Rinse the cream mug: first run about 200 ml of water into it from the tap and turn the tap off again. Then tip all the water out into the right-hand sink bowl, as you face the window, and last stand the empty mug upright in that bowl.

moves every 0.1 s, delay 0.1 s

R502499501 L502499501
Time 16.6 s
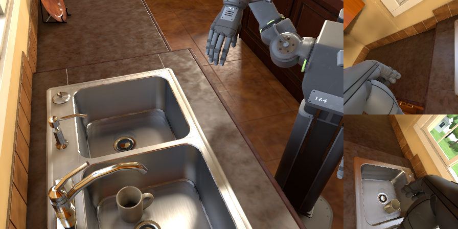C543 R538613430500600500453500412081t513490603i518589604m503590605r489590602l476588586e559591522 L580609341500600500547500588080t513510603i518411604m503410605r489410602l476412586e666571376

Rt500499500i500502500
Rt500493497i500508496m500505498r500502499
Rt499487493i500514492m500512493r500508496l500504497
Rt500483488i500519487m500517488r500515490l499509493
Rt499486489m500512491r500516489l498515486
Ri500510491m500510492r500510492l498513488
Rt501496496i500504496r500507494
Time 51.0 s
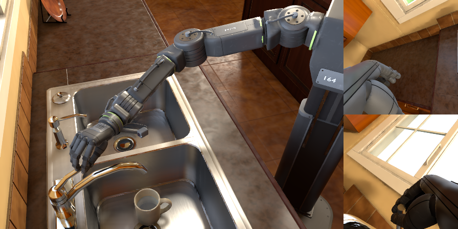C543 R450650364463562431469421447002t512532604i517543605m504550605r489542602l476543592e517630466 L580589340500600500547500588080t513510603i518411604m503410605r489410602l476412586e667550376

Rt499503499i500499500m500498499r500499500
Rt500499500i500501500m500501500r500501500l500501500
Rt500499500i500501500m500501500r500502500l500502500
Rt499498500i500502500m500502500r500503500l500503500
Rt499498500i500502500m500502500r500503500l500503500
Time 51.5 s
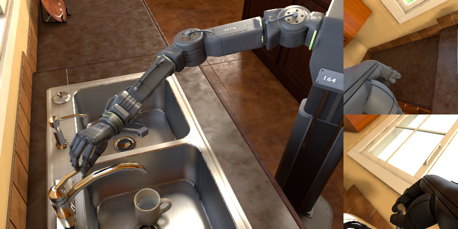C543 R450650364463562431469421447006t513531604i518545605m504552605r489543602l476544591e517630466 L580589341500600500547500588080t513510603i518411604m503410605r489410602l476412586e667550376

Rt500494500i500507500m500505500r500507500l499507500
Rt500489500i500516499m500510500r501512500l500517500
R503498500t500484500i500522499m500515500r500516500l500517501
Rt500482500i500520500m500517500r500518500l500519501
Rt500481500i500517501m500518500r500520500l500516499
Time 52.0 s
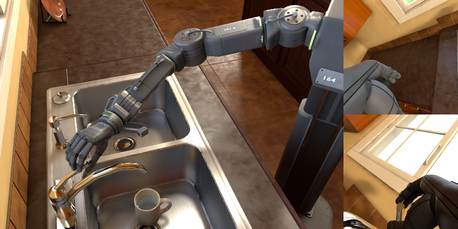C543 R450650364463562431469421447036t512517604i518565605m504566605r490559602l476563592e517630466 L580589341500600500547500588080t513510603i518411604m503410605r489410602l476412586e667550376

Rt500481500i500513501m500518500r500516501l500517496
Rt500482499i500516499m500518499r500520500l502512496
Rt502480496i500517496m500517495r500518497l501513494
Rt502478490i500518492m500514493r500518494l501513492
Rt502479488i500516491m500513492r500514493l499515489
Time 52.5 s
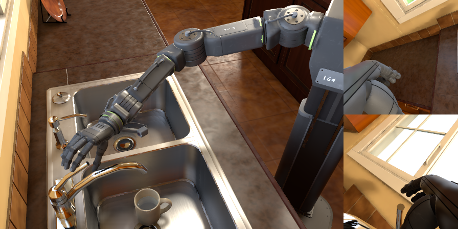C543 R450650364463562431469421447081t512488602i518591603m504594603r489589601l477585587e517630466 L580589341500600500547500588080t513510603i518411604m503410605r489410602l476412586e667550376

Rt499489493i500511493m500510494r500511494
Rt499497497m500505497r500509495
Rt500502500
R503498503l500503497
R504497505
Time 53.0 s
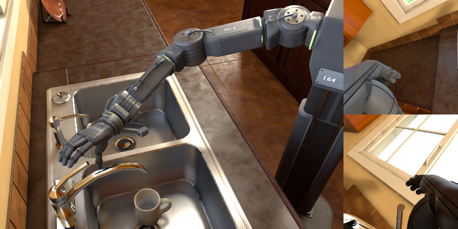C543 R450650364463562431469421447081t513474594i518604595m503605596r489604593l477596580e517630466 L580589340500600500547500588080t513510603i518411604m503410605r489410602l476412586e667550376

R505494508l499503497
R507492511l499503497
R511488517500501499500l499503497
R516487524501501498500
R521493532503502496500l499503497
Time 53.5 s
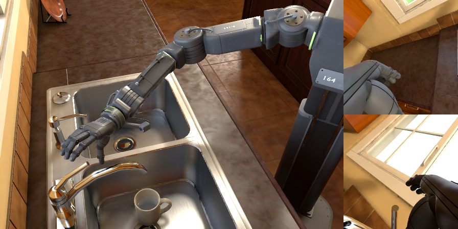C543 R451648368463562431468422447081t513475594i518604595m503605596r489605593l477597579e517630470 L580589340500600500547500588080t513510603i518411604m503410605r489410602l476412586e667550376

R525503538506503494500
R527519540509504492500l499503497
R527533540511505490500
R527546534512506488500
R527554527513507487500
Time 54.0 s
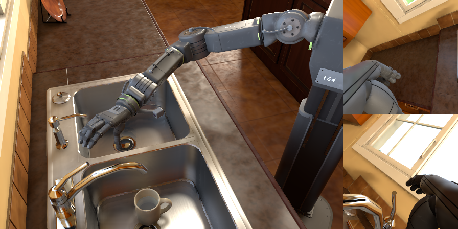C543 R460653382466571439459430441081t513475594i518604595m503605596r489605593l476599577e521638485 L580589341500600500547500588080t513510603i518411604m503410605r489410602l476412586e667551376

R528560516514507487500
R528562508514507487500
R529563499515507487500
R530563493515507487500
R531563487515506487500
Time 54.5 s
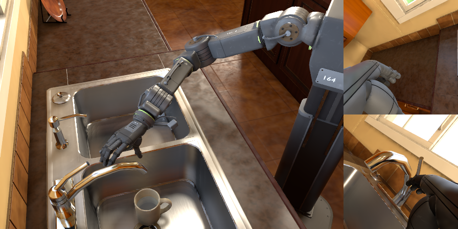C543 R470677387474586456443450435081t513475594i518604595m503605596r489605593l476600576e527648489 L580589341500600500547500588080t513510603i518411604m503410605r489410602l476412586e667551376

R531561484515506487500
R530558482514505488500
R528552482513505489500
R523541485510504492500
R517529489508503494500
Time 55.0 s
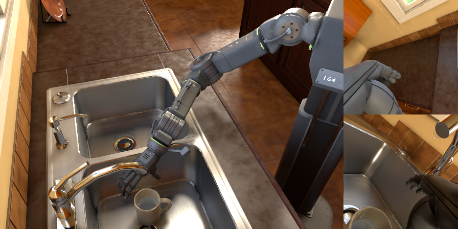C543 R481700382487596475432473432081t513475594i518604595m503605596r489605593l476600576e532660479 L580589340500600500547500588080t513510603i518411604m503410605r489410602l476412586e667551376

R511516494
R506507498
hold
hold
hold
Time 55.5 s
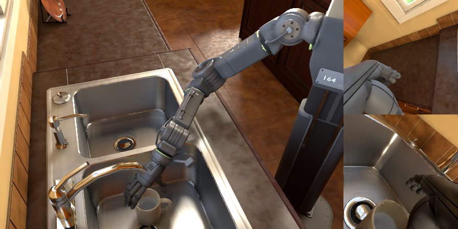C543 R484706380490598481429479432081t513475594i518604595m503605596r489605593l476600576e534664474 L580589341500600500547500588080t513510603i518411604m503410605r489410602l476412586e666550376

hold
hold
R501499500
R500499500
hold
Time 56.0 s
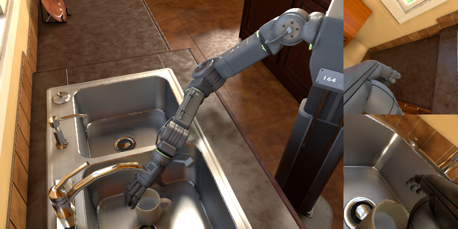C543 R484706380490598481429479432081t513475594i518604595m503605596r489605593l476600576e534664474 L580589341500600500547500588080t513510603i518411604m503410605r489410602l476412586e667551376

hold
hold
hold
R501502501t499502502i500493505m500495504r500494504l501495505
R501506501
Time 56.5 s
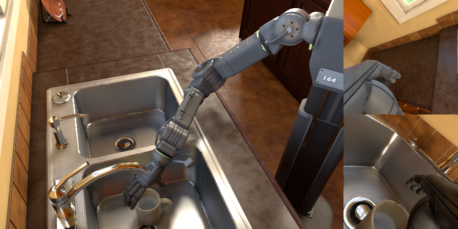C543 R484706380490598481429479432081t513475594i518604595m503604596r489605593l476600576e534664474 L580589341500600500547500588080t513510603i518411604m503410605r489410602l476412586e666551376

R501513501i500492505m500495504r500494504l500495504
R502518501t500502502i500492505m500494504r500494503l500496503
R502522501t500503502i500493504m500494503r500495503l500493505
R502523501t500504502i500492503m500494503r500495503l500493505
R501519501t500505503i500493503m500494503r500496503
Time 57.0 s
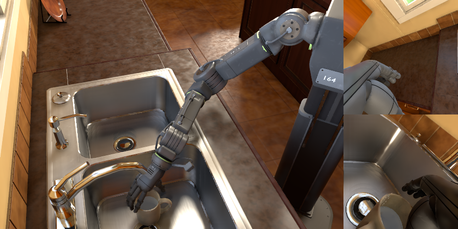C543 R484712380490598481429479432081t513479598i518592603m503595603r490595599l477588585e536665473 L580589341500600500547500588080t513510603i518411604m503410605r489410602l476412586e666551376

R501514501t500504502m500495502r500495502l500497502
Rt500504502i500502499m500495501r500494502l500499500
Rt500504502m500495500r500495501l500499501
Rt500504503i499500500m500495501r500495500l500496502
R501501501t500504502i499500500m500494500r500495500l500495502
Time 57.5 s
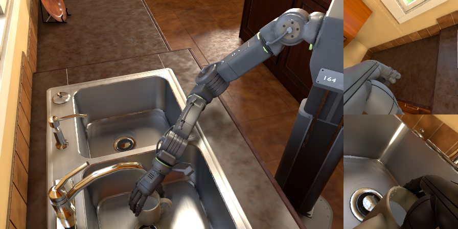C543 R484717380490598480429479432081t512486601i518592603m504587605r490587602l477583588e537667472 L580589340500600500547500588080t513510603i518411604m503410605r489410602l476412586e666550376

Rt500506502m500494500r500495500l500497502
Rt500502501m500495500r500495500l500497501
Rt501519505i499489504r500499500l500503499
Rt501536504i499479505m500490500
Rt501549500i499471506m500485500
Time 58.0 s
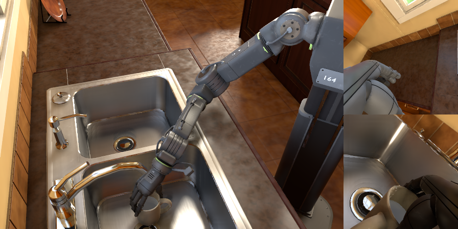C543 R484717380490598480429479432081t513492604i518593603m503584605r490582602l477579590e537667472 L580589341500600500547500588080t513510603i518411604m503410605r489410602l476412586e666551376

Ri499470505m500483500r500497500
Rl500499500
Rr500491501
Ri498473504m501483499r501493501l500501500
hold
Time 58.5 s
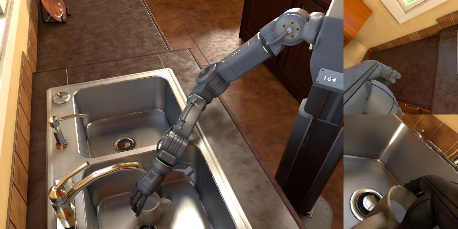C543 R484717380489597480430479432077t513497605i519590604m503583606r489581602l477579590e537667472 L580589341500600500547500588080t513510603i518411604m503410605r489410602l476412586e666551376

hold
Rt500541498l500499501
R501499500
R501497500
R501492501t500540498l500502499
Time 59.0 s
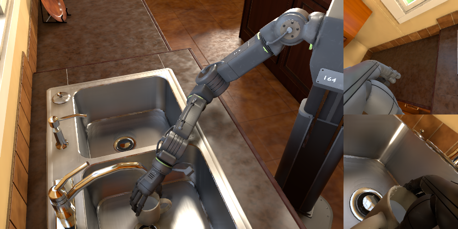C543 R484717380489597480430479432076t513497605i519589604m503583606r489581602l477579590e537667472 L580589341500600500547500588080t513510603i518411604m503410605r489410602l476412586e666551376

R500482502
R499469505501501500500
R496454508501501501500e485481512
R494442513502502501500
R491434516503502502500
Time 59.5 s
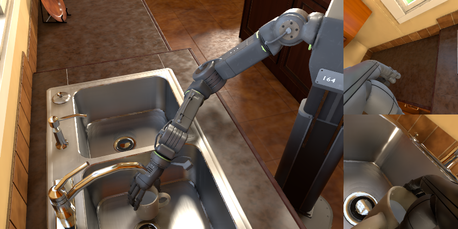C543 R483708381489598481429479433076t513497605i519588604m503583606r489580603l477580590e535665474 L580589340500600500547500588080t513510603i518411604m503410605r489410602l476412586e667550376

R489430520504502502500
R487428524505502503500
R486429528506502503500
R485433534506503503500t499540498i498475504r501494500
R484440541506503503500
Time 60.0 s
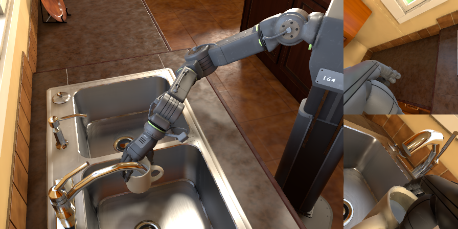C543 R477683390486598487427481434076t513497605i519588604m503583606r489580603l477581590e528653481 L580589340500600500547500588080t513510603i518411604m503410605r489410602l476412586e667550376

R483451550506503503500
R481464557506503503500r501496500
R481479562506503503500
R481492563506502503500
R481505564506502503500
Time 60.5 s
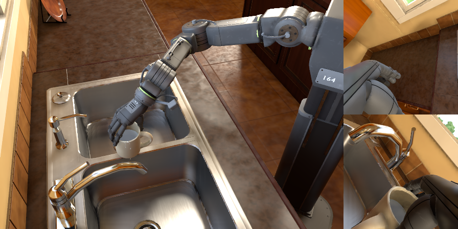C543 R469669410482598495425483436076t512497605i519589604m503583606r489580602l477581589e524636495 L580589341500600500547500588080t513510603i518411604m503410605r489410602l476412586e667550376

R481516565506502503500
R481526566506503503500
R481532566506503503500
R482537564506503503500
R483540563506503503500t499539498r501495501
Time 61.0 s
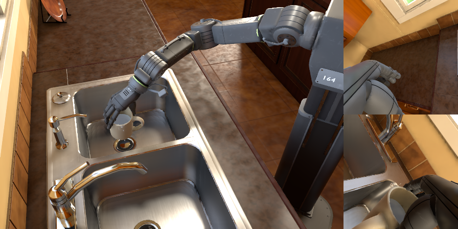C543 R461677434478598502424484437076t512497605i519589604m503583606r489580602l477581589e532641507 L580589340500600500547500588080t513510603i518411604m503410605r489410602l476412586e667550376

R483543561505503503500
R484544560505503503500
R484545558505503503500i497476504r501492500e512507509
R485544557506503503500
R486540552507503504500r501494500
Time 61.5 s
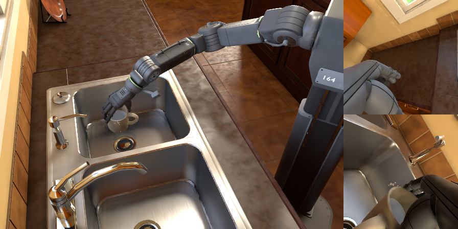C543 R453695456476597508423486438077t512496605i518589604m503582606r489579603l477581589e540647513 L580589341500600500547500588080t513510603i518411604m503410605r489410602l476412586e667551376

R488534546508502504500t500540499m501485499r501497500
R490523535511501505500
R492512525514500506500
R495501514517500508500
R497493507519499509500
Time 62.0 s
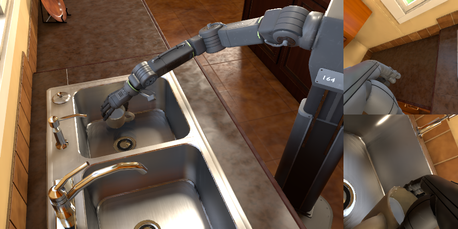C543 R447706471470593521422489438077t512496605i518589604m503582606r489579603l477581589e541649513 L580589341500600500547500588080t513510603i518411604m503410605r489410602l476412586e667551376

R498488502519499509500
R498486500520499509500
R499485500520499509500t498539499
R499485499520499509500
R499485498520499510500
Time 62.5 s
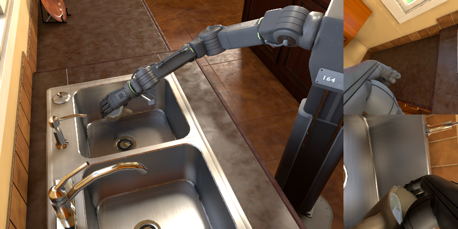C543 R445703473459581542424496435077t513496605i518589604m504582606r489579603l477581589e541650511 L580589341500600500547500588080t513510603i518411604m503410605r489410602l476412586e667551376

R498485498520499510500
R499485498520499510500
R498484498520499509500
R499485498520499509500
R499485498520499509500
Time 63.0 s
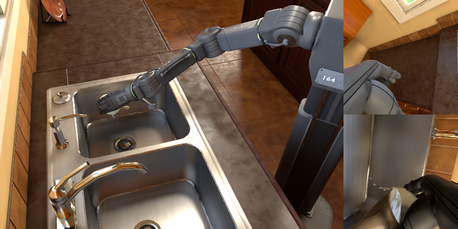C543 R444697473449562560425503434077t513496605i518589604m504582606r490579603l477581589e540651509 L580589341500600500547500588080t513510603i518411604m503410605r489410602l476412586e667551376

R499485497520499510500t496539499
R499484497520499510500
R498484497520499510500
R499484497520499510500
R499484497520499509500
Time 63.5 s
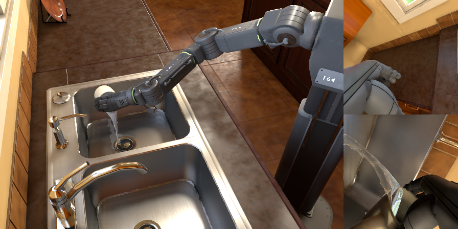C543 R442691472442537572425510435077t513496605i518589604m504582606r490579603l477581589e537651506 L580589341500600500547500588080t513510603i518411604m503410605r489410602l476412586e667551376

R499485497520499509500
R498485497520499510500
R498485497520499510500
R498484497520499510500
R498484496520499510500
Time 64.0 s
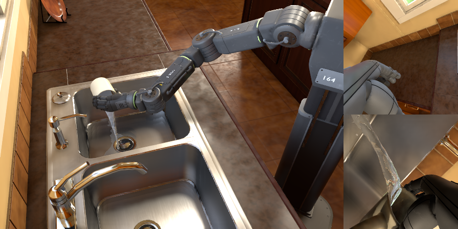C543 R441685471438510578424517437077t513496605i518589604m504582606r490579603l477581589e535651503 L580589341500600500547500588080t513510603i518411604m503410605r489410602l476412586e667551376

R498484496520499510500
R498484496520499510500
R498485497519499510500
R498485497519499510500i499476504r501495501
R499487497517499509500
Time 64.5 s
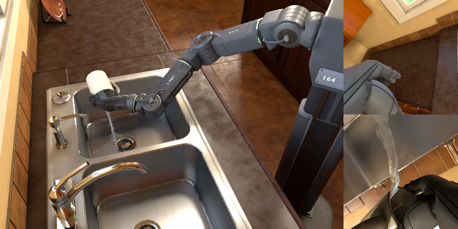C543 R439679469438481576422522441077t512496605i518589604m504582606r490580603l477581589e533651499 L580589341500600500547500588080t513510603i518411604m503410605r489410602l476412586e667551376

R499488497515499508500
R500490498512499506500m501484500r501493500
R501492499508500504500
R501495500505500502500
hold
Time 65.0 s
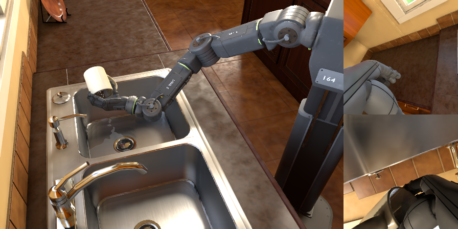C543 R439675468439463571420525445077t512495605i519588604m504582607r490579603l477581589e532652497 L580589341500600500547500588080t513510603i518411604m503410605r489410602l476412586e667551376

Rr501495501
hold
Rr501493501
hold
hold
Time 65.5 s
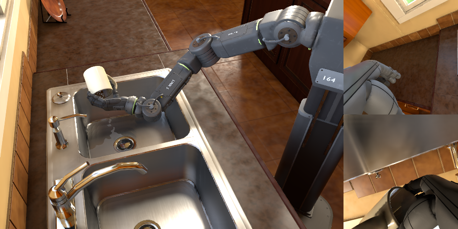C543 R438675468440462570420525445077t512495605i519588604m504582607r490579603l477581589e532652497 L580589341500600500547500588080t513510603i518411604m503410605r489410602l476412586e667551376

hold
hold
R502497501
hold
hold
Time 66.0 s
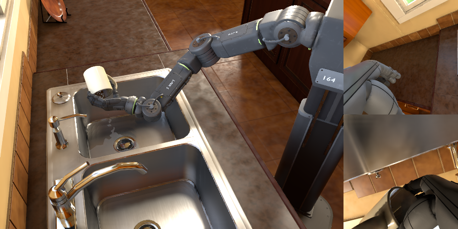C543 R438675468440462570420525445077t512495605i519588604m504582607r490579603l477581589e532652497 L580589341500600500547500588080t513510603i518411604m503410605r489410602l476412586e667551376

hold
R503499501498500500500t498539499r501494500
R503501501496500498500
R504504502491500496500
R505507503487501493500e500496504
